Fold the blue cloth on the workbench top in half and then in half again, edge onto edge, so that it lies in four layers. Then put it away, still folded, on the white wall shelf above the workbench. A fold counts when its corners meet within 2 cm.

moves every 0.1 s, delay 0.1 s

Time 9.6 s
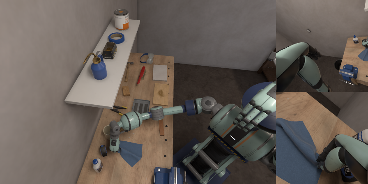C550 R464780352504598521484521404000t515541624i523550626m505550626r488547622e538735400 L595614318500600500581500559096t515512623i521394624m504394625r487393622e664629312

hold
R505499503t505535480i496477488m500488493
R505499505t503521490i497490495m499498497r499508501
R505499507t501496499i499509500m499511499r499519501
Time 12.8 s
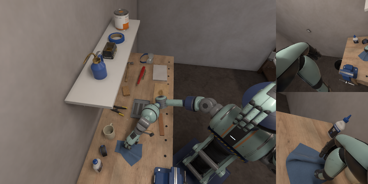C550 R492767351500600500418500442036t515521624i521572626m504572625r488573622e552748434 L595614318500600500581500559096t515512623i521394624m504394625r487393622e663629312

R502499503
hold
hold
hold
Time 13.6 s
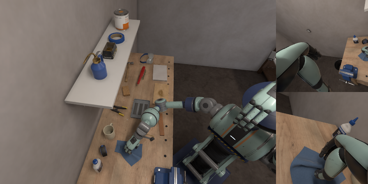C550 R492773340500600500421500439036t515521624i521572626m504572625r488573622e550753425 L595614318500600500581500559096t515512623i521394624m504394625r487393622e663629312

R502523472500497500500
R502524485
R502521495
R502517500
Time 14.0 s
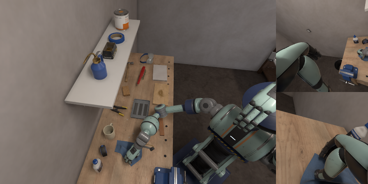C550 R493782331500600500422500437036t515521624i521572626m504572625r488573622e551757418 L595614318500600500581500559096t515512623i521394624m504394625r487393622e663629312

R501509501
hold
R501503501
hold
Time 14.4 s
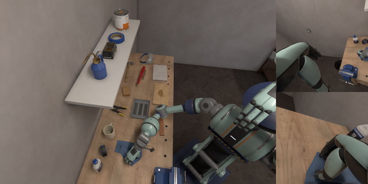C550 R493784331500600500422500437036t515521624i521572625m504572625r488573622e551758418 L595614318500600500581500559096t515512623i521394624m504394625r487393622e663629312

Rt501501500i500498500m500499500r500498500
R501503502t500505500i500495500m500496500r500495500
R502504502m500496500r500495500
R503504503i500494500m500496500r500495500
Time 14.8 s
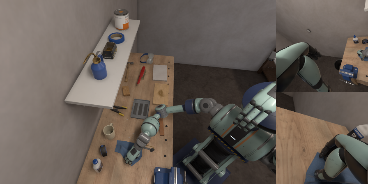C550 R493784331500600500422500437031t514523624i521569626m504569625r488568622e551758418 L595614318500600500581500559096t515512623i521394624m504394625r487393622e663629312

Rt501505500i500494500m500496500r500495500
R502504503t501504500i500494500m500496500r500495500
R503504503t501504500i500494500m500496500r500495500
R503504503t500505500i500494500m500496500r500495500
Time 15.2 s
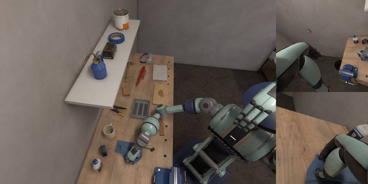C550 R493784332500600500422499437022t515526624i521562626m504564625r488562622e552758419 L595614318500600500581500559096t515512623i521394624m504394625r487393622e663629312

R503504503i500494500m500496500r500495500
R503504504500500500500t501505500i500494499m500496500r500494500
R503504504t501505500i500493499m500495500r500494500
Rt501505500i500494500m500495500r500494500
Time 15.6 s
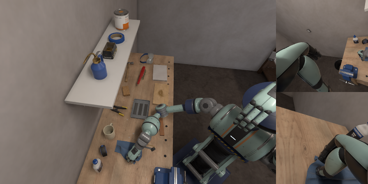C550 R494784333499600500422499437011t515531624i521554625m504559625r488555622e552758420 L595614318500600500581500559096t515512623i521394624m504394625r487393622e663629312

R502504503t500505500m500495500r500494500
R503504503t500505500i500495499m500495500r500494500
Rt500506500i500495499m500495500r500495499
Rt500506500m500495500
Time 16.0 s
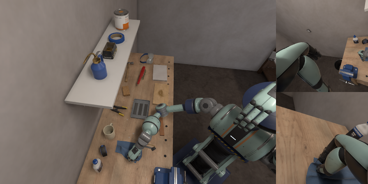C550 R495784333499600500422499437001t515535625i521550626m504553625r488548622e552758421 L595614318500600500581500559096t515512623i521394624m504394625r487393622e663629312

R501503502500499500500t500501500m500495500
R502496502501495499500t500503499i500498499m500497500
R502489503503490497500t502518494i499489496m501496498
R503482505503485497500t504532486i498482492m501493495
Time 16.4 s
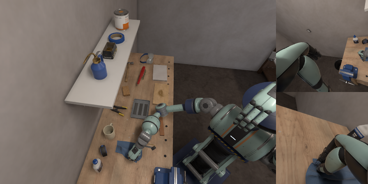C550 R495782334501600502427502432000t515537625i522550626m504549626r488547621e551756421 L594614318500600500581500559096t515512623i521394624m504394625r487393622e663629312

R506481508504483497500t506541478i497476488m501490493
R508485511504483497500
R509489511504483497500i497475487
R509494512504483497500
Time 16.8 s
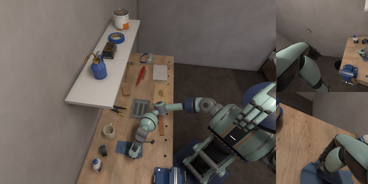C550 R498776337504600508446509416000t514539624i521551626m502548624r488547621e549751422 L595614318500600500581500559096t515512623i521394624m504394625r487393622e663629312

R509498512504483498500
R508503511504483498500
R508507510505483498500
R507510507505483498500
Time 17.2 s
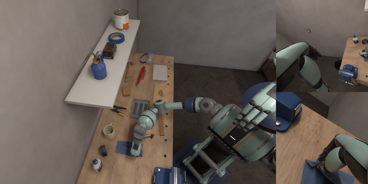C550 R501777342505599516469516406000t514540624i522551626m503548624r488547621e548749424 L595614318500600500581500559096t515512623i521394624m504394625r487393622e663629312

R505511504505484499500
R503507502503490499500
hold
hold
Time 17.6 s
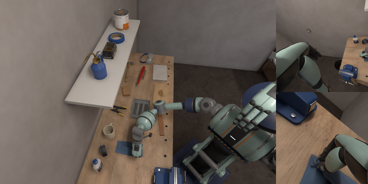C550 R502781343503598521484521404000t514540624i522551626m503548624r488547621e548749422 L594614318500600500581500559096t515512623i521394624m504394625r487393622e663629312

hold
R503499504
R505500507
R504500506
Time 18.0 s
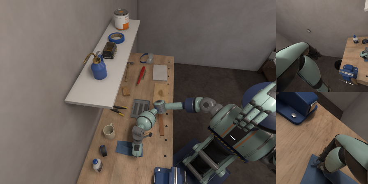C550 R503781344503598521484521404000t514540624i522551626m503548624r488547621e548749424 L595614318500600500581500559096t515512623i521394624m504394625r487393622e663629312

hold
hold
hold
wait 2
R501499503t505534481i497478489m502493496r500502501
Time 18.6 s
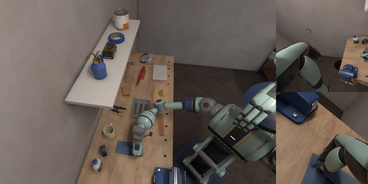C550 R503781344503598521483521404000t514540624i522551626m503548624r488547621e548749424 L595614318500600500581500559096t515512623i521394624m504394625r487393622e663629312

R502499505t503517492i498493496m501503499r499509501
R502499507t501492499i499512500m501518501r499519501
R502499509t501481501i500519500m501521502r500521500
R503498512t501477501i500520499m502520501
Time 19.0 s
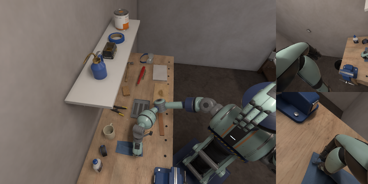C550 R503781347504598521484521404013t515534623i521561626m503563625r487564622e549749426 L595614318500600500581500559096t515512623i521394624m504394625r487393622e663629312

R503498514t500485501i500513499m501510500r501509499
R503498516t500496500i500504500m500503500
R503499518
R503499518
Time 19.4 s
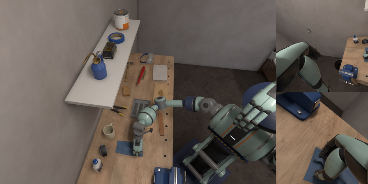C550 R504780353503598521484521404037t515521624i521573626m504573625r488573621e551747432 L595614318500600500581500559096t515512623i521394624m504394625r487393622e663629312

R503500518
R503500517
R504501518
R504501517
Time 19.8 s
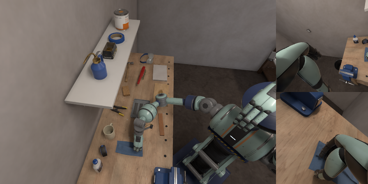C550 R505780360503598521484521404036t515521624i521573626m504572625r488573621e553745439 L595614318500600500581499559096t515512623i521394624m504394625r487393622e663629312

R503499516
R502490512
R499480506500500500500
R489476498502500500500
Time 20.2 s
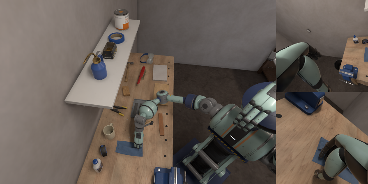C550 R505777364503598521484521404036t515521624i521573626m504572625r488573621e554743442 L595614318500600500581500559096t515512623i521394624m504394625r487393622e663629312

R478479491505499499500
R466485485507499499500
R459491481508499499500
R456494479508499500500
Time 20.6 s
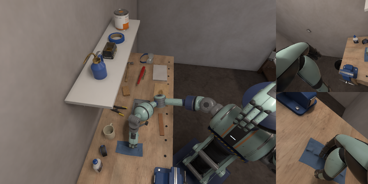C550 R492771359505596529485529406036t515521624i521573626m504572625r488573621e545741425 L595614318500600500581500559096t515512623i521394624m504394625r487393622e663629312

R459494480508498500500
R465494484507498500500
R472495487506499500500
R475496488506499500500
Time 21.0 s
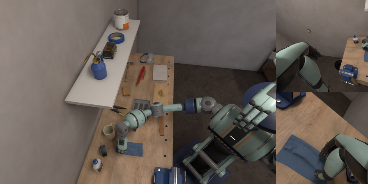C550 R476768352506592538488539409036t515521624i521573626m504572625r488573621e538733404 L595614318500600500581500559096t515512623i521394624m504394625r487393622e664629312

R483497492504499501500
R493498497
hold
R504500502500500501500
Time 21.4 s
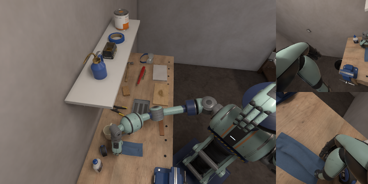C550 R471768349506591542488542410036t515521624i521573626m504572625r488573621e537728395 L594614318500600500581499559096t515512623i521394624m504394625r487393622e663629312

hold
R502506502
R499518505
R499525508
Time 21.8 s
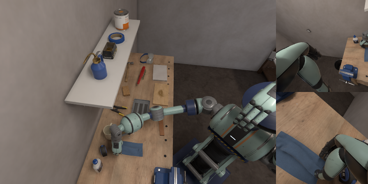C550 R470771350505591542488542410036t515521624i521573626m504572625r488573621e537729395 L595614318500600500581500559096t515512623i521394624m504394625r487393622e663629312

R500524508
R502518507
R504514505
R505509506
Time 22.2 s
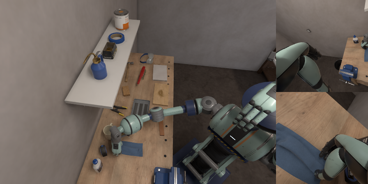C550 R469779353505591542488542410036t515521624i521573626m504572625r488573621e538732395 L595614318500600500581500559096t515512623i521394624m504394625r487393622e663629312

R504503506
R504500508
R505499510
R505499512500501500500
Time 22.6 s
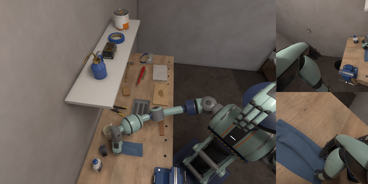C550 R469781355505591542488542410036t515521624i521573626m504572625r488573621e538734398 L595614318500600500581500559096t515512623i521394624m504394625r487393622e663629312

R505498512
R505498511
R504499512
R504499509
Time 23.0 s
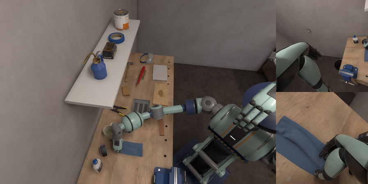C550 R470780360506590542488543410036t515521624i521573626m504572625r488573621e538735403 L595614318500600500581500559096t515512623i521394624m504394625r487393622e663629312

R504499505
hold
hold
hold
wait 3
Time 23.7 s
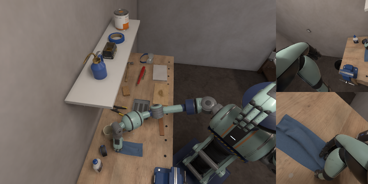C550 R470780361506590542488543410036t515521624i521573626m504572625r488573621e539735404 L595614318500600500581500559096t515512623i521394624m504394625r487393622e663629312

hold
R503499504
R503499508
R504499512
R505499512
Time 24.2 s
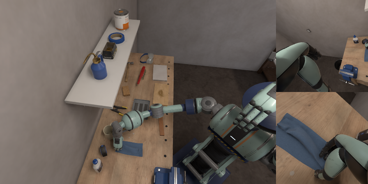C550 R470780363506590542488543410036t515521624i521573626m504572625r488573621e539735406 L595614318500600500581500559096t515512623i521394624m504394625r487393622e663629312

R504499512
R504499511
R504499507
R503499503
